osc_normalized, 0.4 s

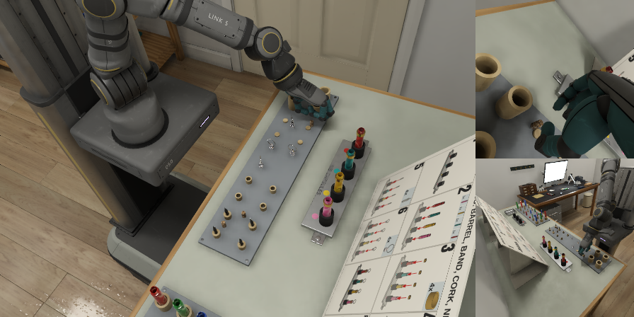R 459 175 891, 0 0 -100, 100 6 0, 10, tips 14 23 91, 14 55 91, 6 37 62. Base. Camera 731 -416 1636, -39 45 -80, 84 53 -12

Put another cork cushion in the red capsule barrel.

[0.000, -0.002, -0.104, 0.000, 0.000, 0.000, 0.73, 0.000, 0.000, 0.000, 0.000, 0.000, 0.000, 0.000, 0.000, 0.000, 0.000, 0.000, 0.000]
